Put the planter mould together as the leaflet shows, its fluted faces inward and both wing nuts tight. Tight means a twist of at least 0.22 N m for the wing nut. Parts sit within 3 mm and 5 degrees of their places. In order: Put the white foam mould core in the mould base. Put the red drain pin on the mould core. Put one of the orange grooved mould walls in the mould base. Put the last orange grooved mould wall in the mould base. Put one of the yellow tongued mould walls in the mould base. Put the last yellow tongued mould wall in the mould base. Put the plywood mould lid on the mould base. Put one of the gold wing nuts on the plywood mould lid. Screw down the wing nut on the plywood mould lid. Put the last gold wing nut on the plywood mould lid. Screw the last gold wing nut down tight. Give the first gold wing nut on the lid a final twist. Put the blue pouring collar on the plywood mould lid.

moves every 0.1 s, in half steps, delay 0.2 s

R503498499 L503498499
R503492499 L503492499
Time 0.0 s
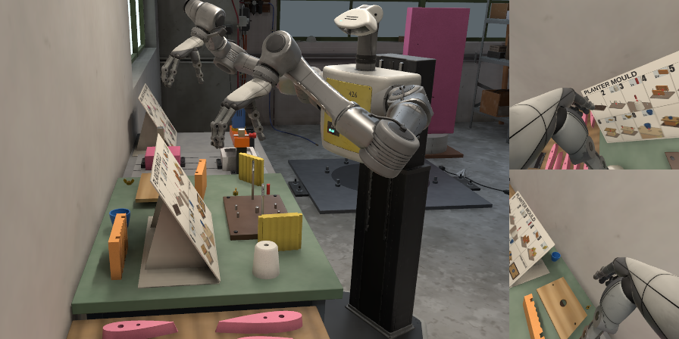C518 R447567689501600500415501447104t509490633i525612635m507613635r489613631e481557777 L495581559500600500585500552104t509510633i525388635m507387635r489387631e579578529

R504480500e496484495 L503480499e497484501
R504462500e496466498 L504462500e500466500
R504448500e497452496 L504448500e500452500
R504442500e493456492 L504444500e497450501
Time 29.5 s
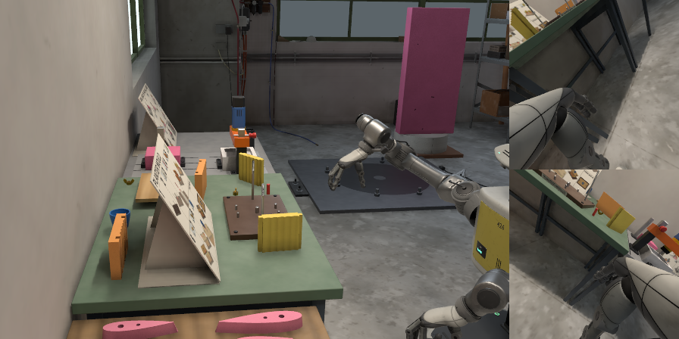C518 R596672723501600500401501487104t509490633i525612635m507613635r489613631e663661791 L622714536500600500589500454083t511498634i526400635m507400635r489457572e725677493

R500548500e498550499 L502546501e498550499
R503548499e498550499 L502546501e498550499
R503546499e496550498 L500546500e497550501
R502546501e496550498 L502546501e498550499
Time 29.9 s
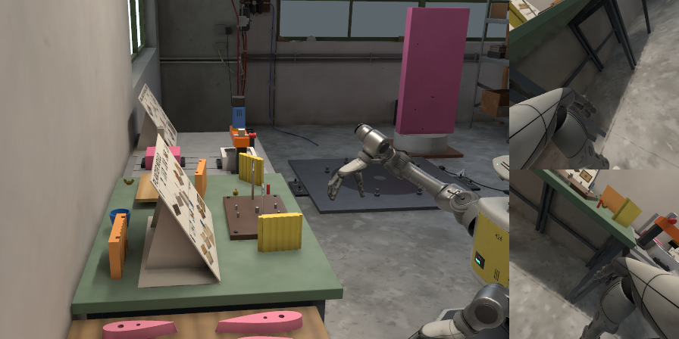C518 R596681723501600500401501487104t509490633i525612635m507613635r489613631e663671791 L622723536500600500589500454083t511498634i526400635m507400635r489457572e725687493

R500544500e496548498 L503544499e498548499
R502540501e496546498 L503540499e498546499
R502532501e495544497 L500534500e497540501
R502524501e495534497 L500524500e496530500
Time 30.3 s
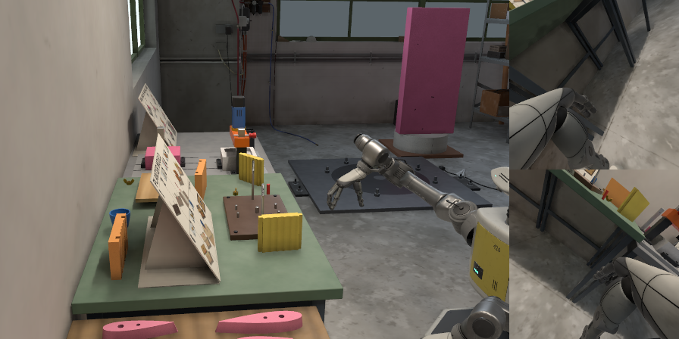C518 R596691723501600500401501487104t509490633i525612635m507613635r489613631e662681791 L622734536500600500589500454083t511498634i526400635m507400635r489457572e725697493

R500516500e495522497 L502514501e496520498
hold
L502502501
hold
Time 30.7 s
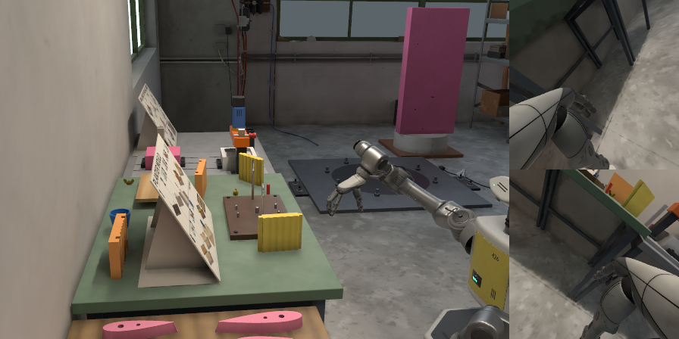C518 R596697723501600500401501487104t509490633i525612635m507613635r489613631e662688791 L622740536500600500589500454083t511498634i526400635m507400635r489457572e725703493

hold
hold
L494524490
L485552478
R503500499 L478578470
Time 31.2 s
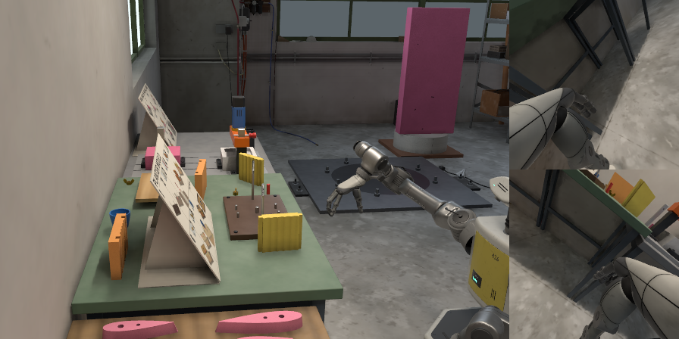C518 R596697723501600500401501487104t509490633i525612635m507613635r489613631e662688791 L622740536500600500589500454083t511498634i526400635m507400635r489457572e725704493

L475588466
L475596462
L474596459
L474598459
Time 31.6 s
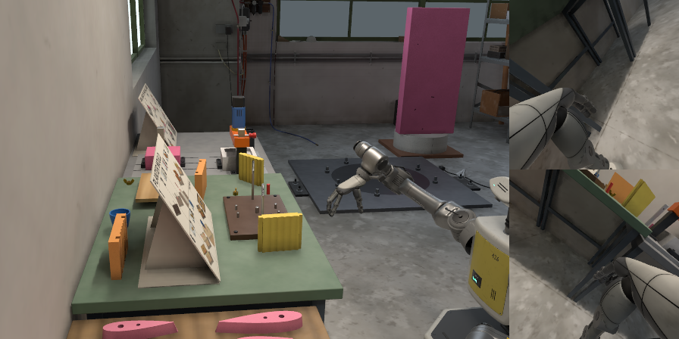C518 R596697723501600500401501487104t509490633i525612635m507613635r489613631e662688791 L618754530500600500589500454083t511498634i526400635m507399635r489457572e723713494

L472598460
L473598461
L476598460
L473598458
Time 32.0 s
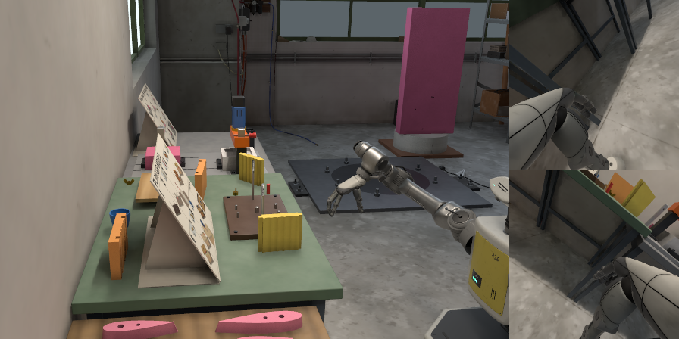C518 R596697723501600500401501487104t509490633i525612635m507613635r489613631e662688791 L613771523500600500589500454083t511498634i526400635m507399635r489457572e720726496

L470596459
L471596462
L472598463
L474600463
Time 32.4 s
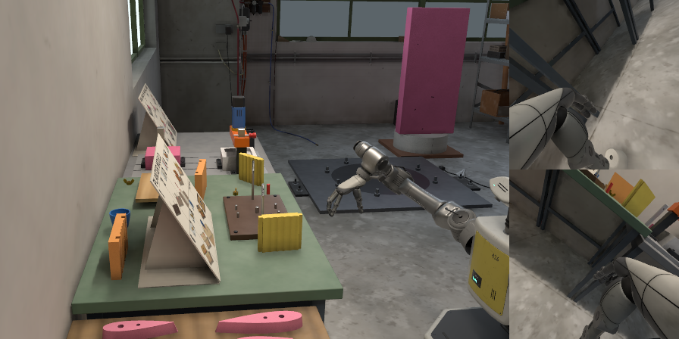C518 R596697723501600500401501487104t509490633i525612635m507613635r489613631e662688791 L607794514501600501589500454083t511498634i526400635m507399635r489457572e714738499

L475598466
L482596470497500501500
L486592475
L493580483
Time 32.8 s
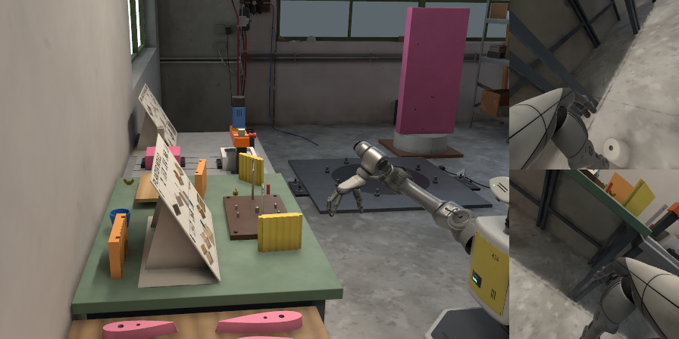C518 R596697723501600500401501487104t509490633i525612635m507613635r489613631e662688791 L601815507501600501589500454083t511498634i526400635m507399635r489457572e706749505

L497560494
L501532498
L500512500
hold
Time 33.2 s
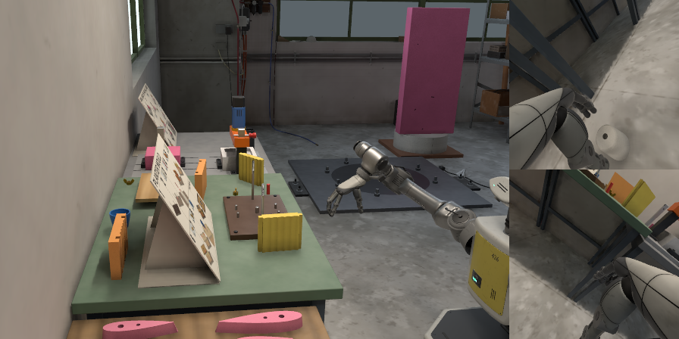C518 R596697723501600500401501487104t509490633i525612635m507613635r489613631e662688791 L599832503501600500589500454083t511498634i526400635m507399635r489457572e700756511

hold
hold
hold
L500496500
hold
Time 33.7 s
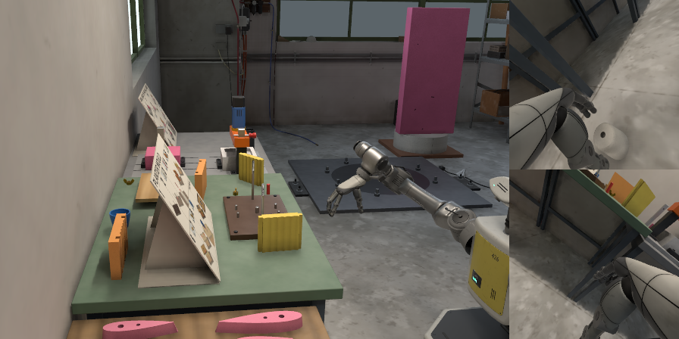C518 R596697723501600500401501487104t509490633i525612635m507613635r489613631e662688791 L599833503500600500589500454083t511498634i526400635m507399635r489457572e699757512

hold
hold
L496520503
L494540503502502501500
L494556506
